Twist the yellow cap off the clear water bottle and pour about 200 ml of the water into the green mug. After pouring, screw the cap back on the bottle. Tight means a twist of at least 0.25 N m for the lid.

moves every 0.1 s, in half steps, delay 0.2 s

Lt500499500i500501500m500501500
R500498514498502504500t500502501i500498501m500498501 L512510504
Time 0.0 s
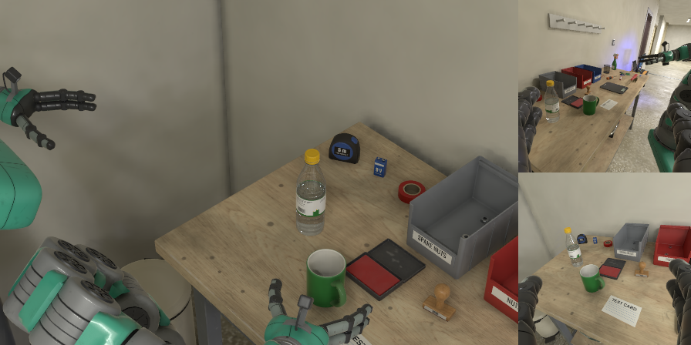C541 R520761470536529589592506461126t500425646i512574647m488574647e439715423 L405751575593507464464496407126t500575645i512426647m488426647e312730547

R500496536495502511500t500506502i500495501m500495501 L531522511
R498494552491504515500t500504500i500497500m500497500 L544530516t500498501i500502501m500502501
R499494560490506518500t500508503i500494502m500494502 L550536518t500494502i500505502m500505502
R500494562489506519500t500499499i500500499m500500499e498472578 L554538517502500499500t500498501i500502501m500502501
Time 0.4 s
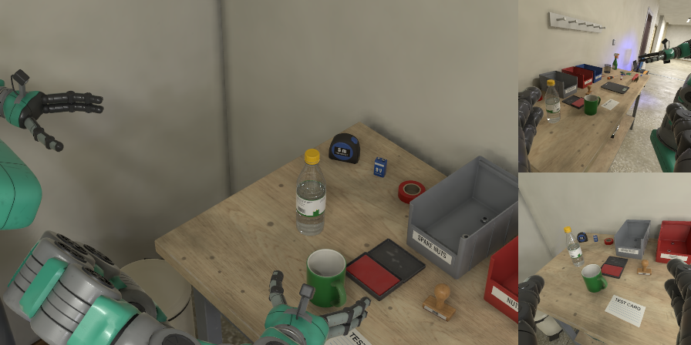C541 R519761475535534587591509459125t500428647i512571648m488571648e438713427 L410754576593507463464496407126t500574646i512427647m488427647e313731549

R501494559490506518500t500501499i500498499m500498499e505470588 L551536516t500500499i500500499m500500499
R502494554491508515500e508476593 L546532515t500499500i500501500m500501500
R501496549492506513500i500501500m500501500e507484594 L543528515t500492502i500506501m500506501
R500496548493506514500t500507501i500495501m500495501e505492580 L543528515500500500500t500499500i500501500m500501500
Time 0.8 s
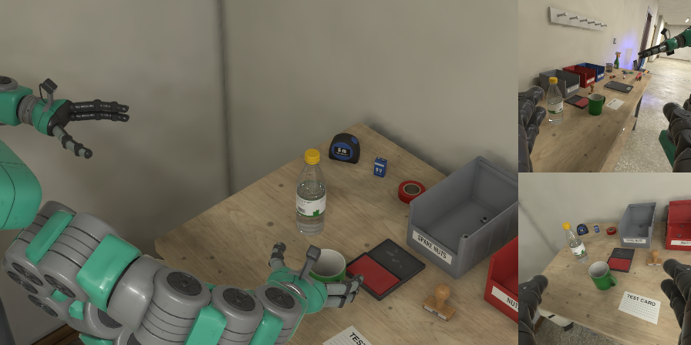C541 R519760489534545582587519454119t500431647i512567647m488567647e439707445 L421762580593506463463497407125t500571646i512430647m488430647e320735558

R500496548493506514500t500501500i500498500m500498500e497498564 L542528513t500496501i500503501m500503501
R500496548492506513500t500503499i500497499m500497499 L540528514t500503499i500497499m500497499
R501494549492508513500t500501500i500500499m500500499 L540528514t500497500i500502500m500502500
R501494549492508513500t500512502i500492502m500492502 L543530515503500501500t500503498i500498498m500498498
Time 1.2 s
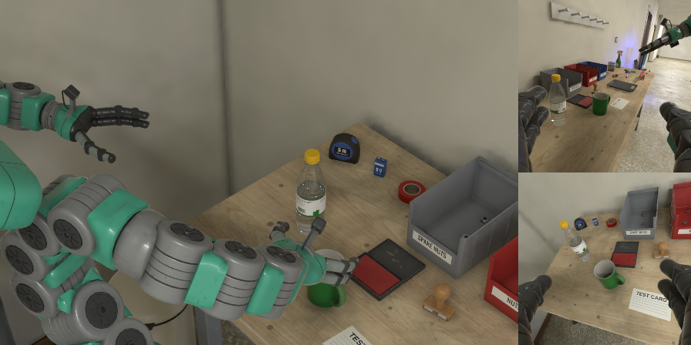C541 R519759499532554578582524449113t500435647i512565647m488565647e439705462 L430768584592506462462497407118t500567647i512433648m488433648e326739565

R501494552492508513500t500502500i500497500m500497500 L546532515t500500499i500499499m500499499
R501494559491510515500e494520564 L553536518t500495501i500503501m500503501
R500494565489512517500t500507500i500493500m500493500e498524570 L556540520t500500499i500500499m500500499
R501492574486512519500t500501499i500498499m500498499e502522565 L565544522502500499500t500500499i500501500m500501500
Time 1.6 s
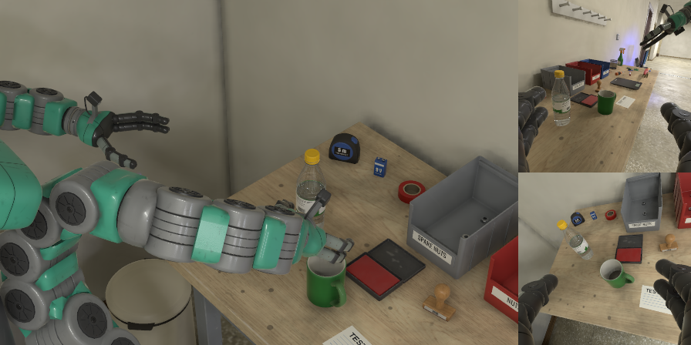C541 R520758511530563572576529442103t500441647i512560648m488560648e438706473 L440775587592506462462498408119t500568646i512432647m488432647e334743572

R499490589485514522500t500501499i500497499m500497499e505508552 L574550525t500497500i500503500m500503500
R499492597485518524500t500500498i500498499m500498499e512508554 L582558530t500501500i500499500m500499500
R500494598484518523500t500502499i500497500m500497500e522506559 L585560530500500500500t500495501i500504501m500504501
R503494596484518523500t500503500i500495500m500495500e531500558 L587560527t500500499i500501499m500501499
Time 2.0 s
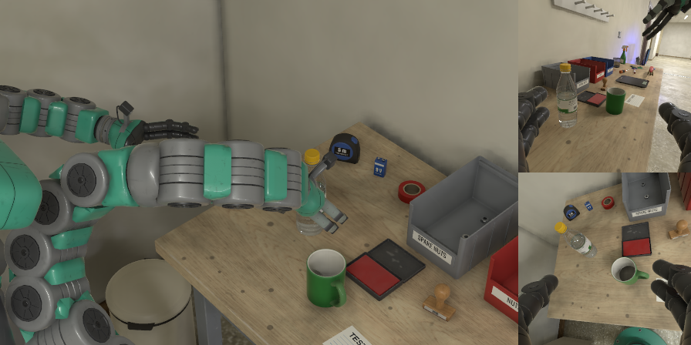C541 R519757528526575561565533431098t500442646i512557647m488557647e438710487 L455785592592506461461498408113t500565646i512434647m488434647e347750582

R503494592485520522500t500504500e539488544 L585560528502498499500t500497500i500503500m500503500
R503498589484520520500i500495500m500495500e547484539 L586558525t500489501i500508501m500508501
R503500589484520520500t500503500i500496500m500496500 L584558526502498499500t500499500i500499500m500499500
R505500580486518519500t500503500i500495500m500495500 L581552521t500495501i500505501m500505501
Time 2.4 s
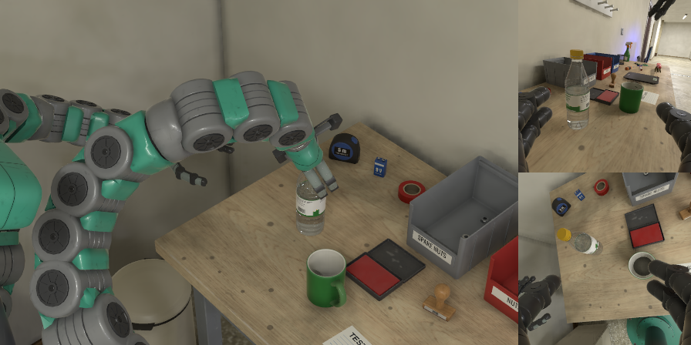C541 R519757549521587545548531418089t500446645i512552647m488552647e444711500 L474798598591505459459499409109t500563646i512437647m488437647e366760591

R506504570487518516500t500503500i500495500m500495500 L575550515499498498500t500503499i500501499m500501499
R506506563488518515500t500506500i500495500m500495500 L570546512t500496500i500504500m500504500
R506508553492516513500t500504500i500495500m500495500 L562540503501498497500t500502499i500498499m500498499
R509510542493514512500t500503500i500496500m500496500 L554532495499498496500t500500499i500499499m500499499
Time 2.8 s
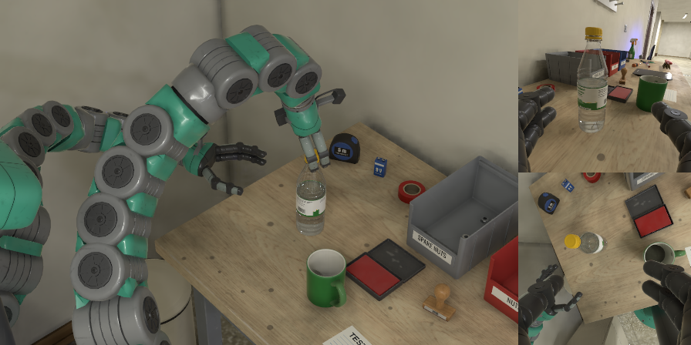C541 R519758566515595529532523408081t500449645i512547646m488547646e457709510 L491810602591504459459499409100t500559647i512441647m488441647e386770595

R508510538492512510500t500503500 L551528490t500492500i500507500m500507500
R508512533492510510500t500503500i500497500m500497500 L546528486498498497500t500499500i500501500m500501500
R508510523496510508500t500504500i500498500m500498500 L536522486499498496500t500499500i500501500m500501500
R509506511499506506500t500501500i500499500m500499500 L523512492t500493500i500506500m500506500e520508501
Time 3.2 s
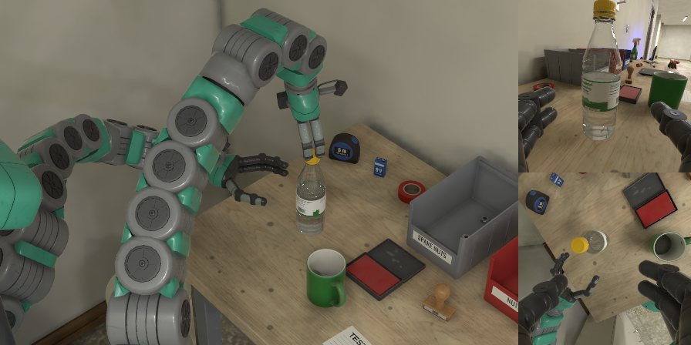C541 R519762576510598519520516403072t500453645i512542646m488542646e473709514 L503817601591502459459500409094t500555646i512444647m488444647e400778595

Rt500505500i500496500m500496500 L511504495t500501499i500501499m500501499
R506496498501502502500t500502500i500499500m500499500 Lt500498500i500503500m500503500
Rt500503500i500498500m500498500 L500500500t500505500i500498500m500498500
Rt500501500i500501500m500501500 Lt500503500i500498500m500498500
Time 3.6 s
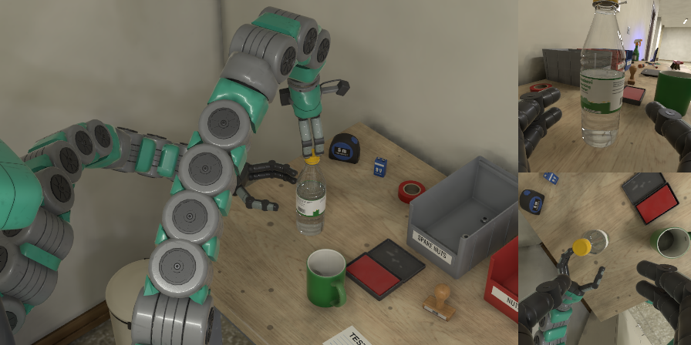C541 R520764578508598516516515402066t500457645i512540647m488540647e484710514 L507819599592500460460500408089t500553646i512447647m488447647e405781595

Rt500501500
Rt500499500
Ri500501500m500501500 Lt500499500i500501500m500501500
L512502497
L525504491t500497500i500503500m500503500
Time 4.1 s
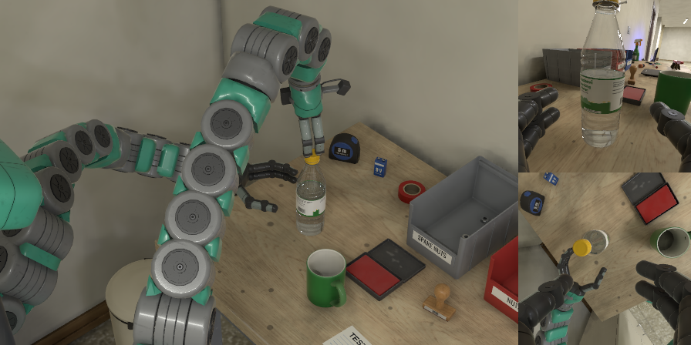C541 R520763578508598516516515402065t500458645i512540646m488540646e485710514 L507819599592500460460500408094t500556646i512445647m488445647e405781595

L538506485t500497500i500502500m500502500
L547506481t500492500i500506500m500506500
L552504478t500497500i500504500m500504500
L554502476t500495500i500505500m500505500
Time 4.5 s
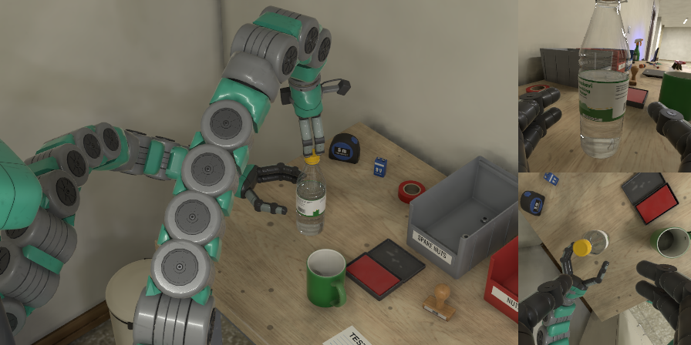C541 R520763578508598517516515402066t500458645i512540646m488540646e485710514 L513820597591500459459500409089t500553646i512447647m488447647e409781594

L552500478t500503500i500502500m500502500
L550498477t500499500i500504500m500504500
L545498480t500498500
L541498483t500496500i500503500m500503500
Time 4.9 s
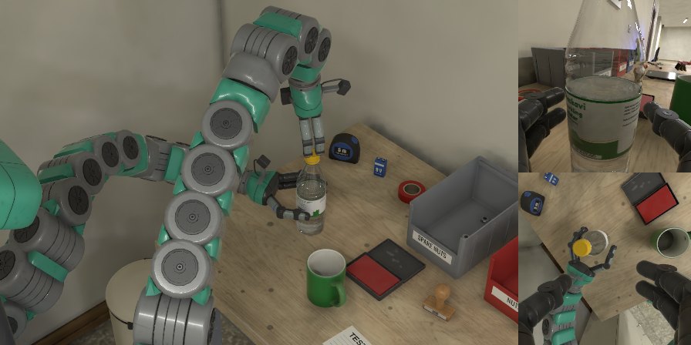C541 R520763578508598517516515402066t500458645i512540646m488540646e485710514 L525821592591500459459500409081t500550646i512452647m488452647e420783590

L528498489t500496500i500504500m500504500
L517500493t500491500i500508500m500508500
L508500497t500502500i500501500m500501500
Lt500501500i500498500m500498500
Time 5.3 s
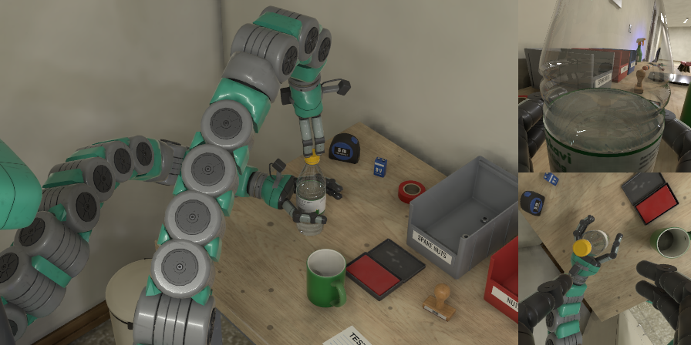C541 R520763578508598517516515402066t500458645i512540646m488540646e485710514 L532820589591500459459500409073t500546646i512456647m488456647e427783587

hold
Lt500498500i500504500m500504500
Lt500492500i500510500m500510500
Lt500489500i500512500m500512500
Lt500489500i500512500m500512500
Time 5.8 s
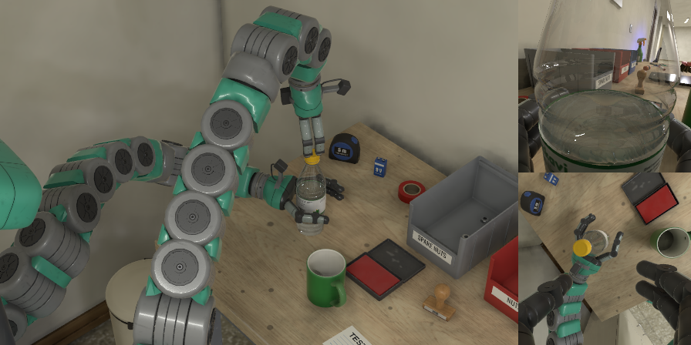C541 R520763578508598517516515402066t500458645i512540646m488540646e485710514 L533820589592500460460500408072t500546646i512456647m488456647e428783586

Lt500488500i500512500m500512500
Li500506500m500506500
Lt500492498i500506499m500506499
Lt500497499i500502500m500502500
